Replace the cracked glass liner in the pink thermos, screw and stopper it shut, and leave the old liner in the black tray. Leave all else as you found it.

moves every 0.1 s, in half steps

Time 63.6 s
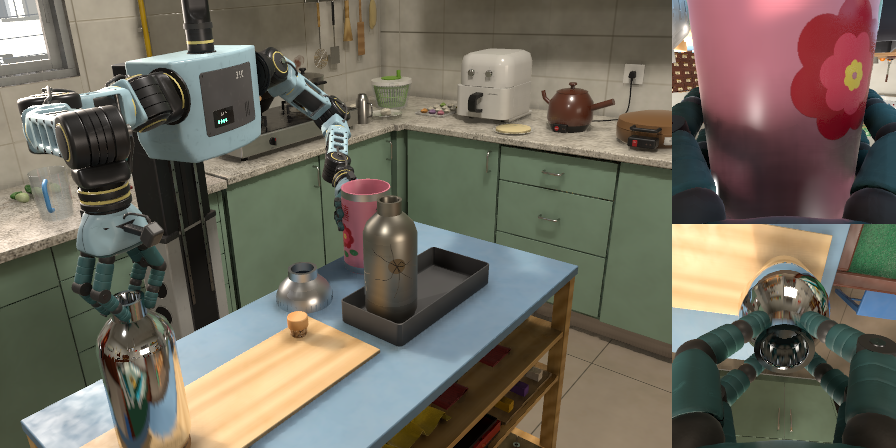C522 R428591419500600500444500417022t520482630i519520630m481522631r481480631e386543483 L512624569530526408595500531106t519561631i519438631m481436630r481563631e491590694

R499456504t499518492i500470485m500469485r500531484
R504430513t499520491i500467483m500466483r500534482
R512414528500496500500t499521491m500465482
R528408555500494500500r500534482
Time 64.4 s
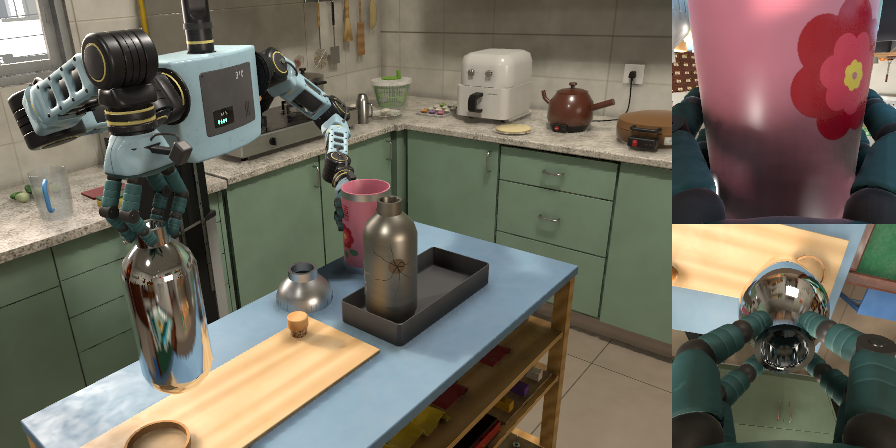C522 R437569434501600499449499414021t520483630i519519630m481521631r481480631e383541484 L512624569530526408595500531106t519561631i519438631m481436630r481563631e491590694

R572444632502484500500e506482501
R573448636502482500500e514476500
R575452638502482500500e524470500
R574456640504482501500e535468499
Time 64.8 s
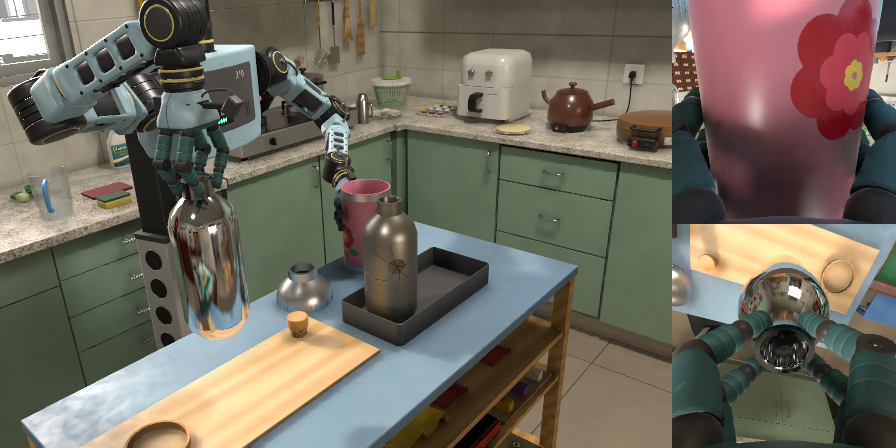C522 R449561456500600498458499409021t520483630i519519630m481521631r481480631e384538484 L512624569530526408595500531106t519561631i519438631m481436630r481563631e491590694

R576458641504482501500e542462500
R578460643504482501500e552458502 Lt500467503i501539503m501548503r501464503
R578460643502482498500e558454504
R578462645502482498500e567448510
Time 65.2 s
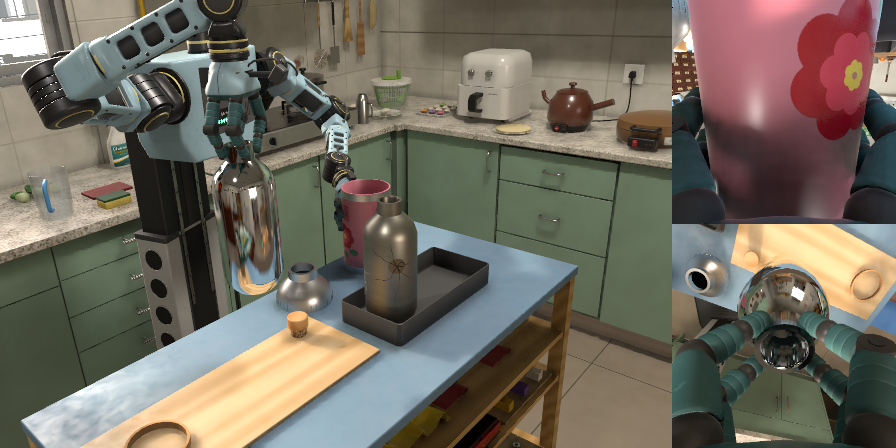C522 R461555478500600499467499406021t520483630i519519630m481521631r481480631e392531484 L512624569530526408595500531106t519561631i519438631m481436630r481563631e491590694

R580464645502482498500e575446515
R580466647502482500500e584444522
R580468647502482500500e591444529
R578468645502482500500e594446536
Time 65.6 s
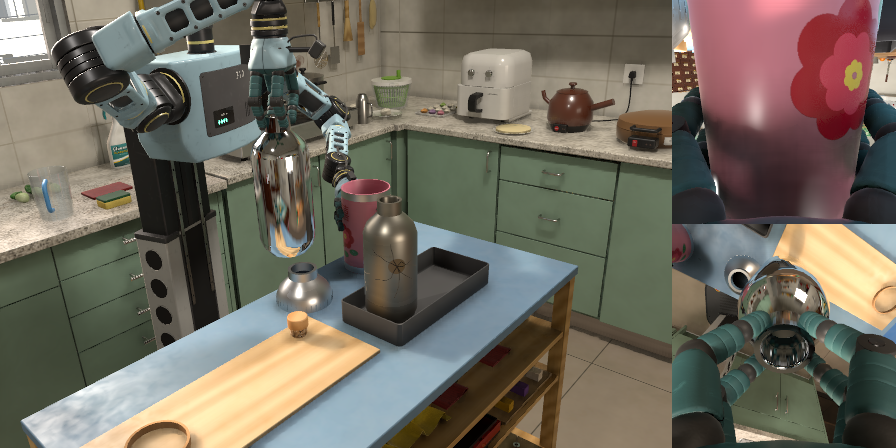C522 R474549502500600499477499403021t520483630i519519630m481521631r481480631e405522487 L512624569530526408595500531106t519561631i519438631m481436630r481563631e491590694

R578468645502482498500e597448544
R578470643502484498500e599450555
R576472643502484498500e600456563
R574474640502484498500e598460573
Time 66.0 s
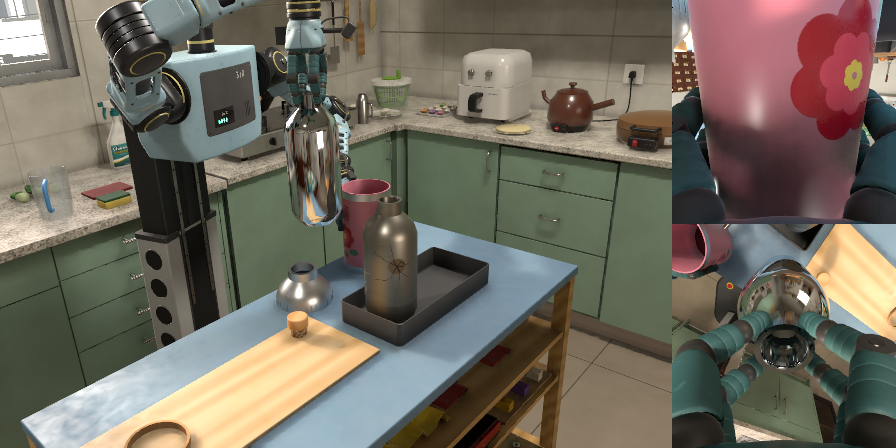C522 R486545522500600499485499401021t520483630i519519630m481521631r481480631e421513496 L512624569530526408595500531106t519561631i519438631m481436630r481563631e491590693

R575476638502482498500e597466581
R573478636502482498500e594474589
R573480634502482498500e591480598
R572486632502484498500e586488604
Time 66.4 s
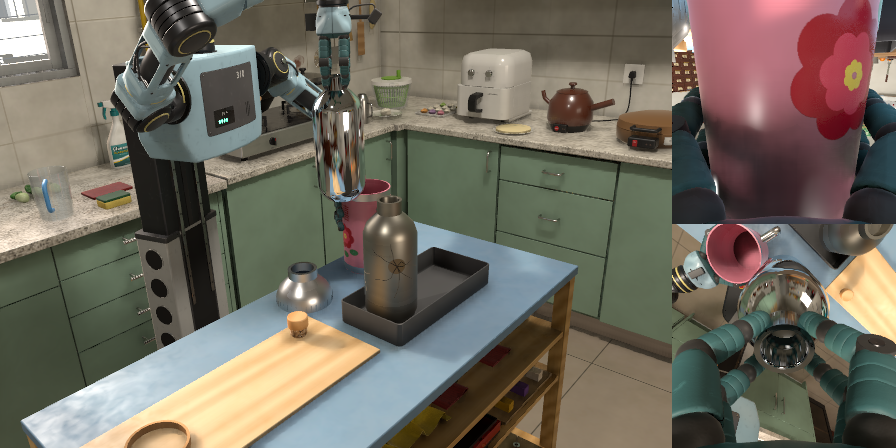C522 R500541547499600499496499400021t520483630i519519630m481521631r481480631e437508510 L512624569530526408595500531106t519561631i519438631m481436630r481563631e491590693

R568492627502484498500e579494609
R558502612500486498500
R544512585500490498500
R526524554500494498500t498519492i501468483m501466482r501533483
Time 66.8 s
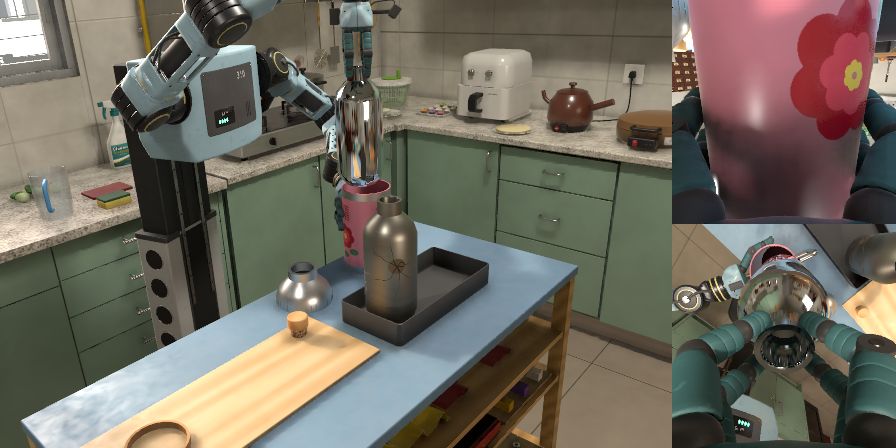C522 R509540564499600499504499400021t520483630i519519630m481521631r481480631e448508527 L512624569530526408595500531106t519561631i519438631m481436630r481563631e491590694

R512532526i501468483m501466482r501533483
R501528508i501468483m501466482r501533483
Ri501467483m501466482r501533483
R496506499t499520492i501467483m501466483r501533483
